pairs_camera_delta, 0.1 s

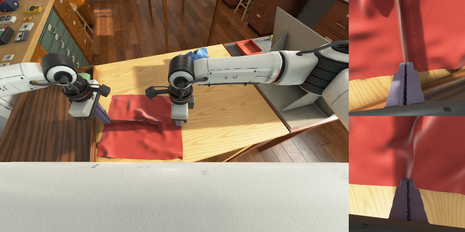R 17 24 543, 0 50 87, 4 -87 50, 2. L -280 17 548, 0 50 86, 3 86 -50, 2. Base. Head 0 60. Camera 506, 0 -50 -87

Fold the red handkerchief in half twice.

R: position x=+3 y=-9 z=-13 rotation rx=+0.0 ry=+0.1 rz=+0.0 grip=-1 | L: position x=-2 y=-8 z=-14 rotation rx=+0.0 ry=+1.3 rz=+2.2 grip=-2 | base forward=+0 left=+0 turn_left=+0.0
